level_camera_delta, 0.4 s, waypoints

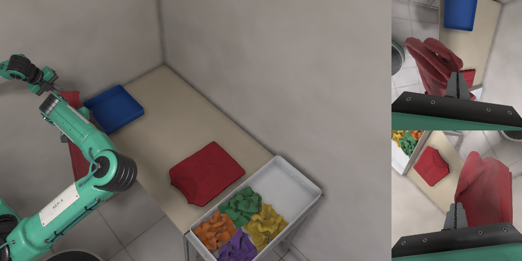R -403 978 769, 31 91 27, -92 36 -17, 2. L -575 978 973, 38 88 27, 73 -47 50, 3. Base. Camera 1543, 0 79 61, 100 0 0

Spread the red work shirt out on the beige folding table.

R498499498500500500499 L498499498500500500497 B500500500
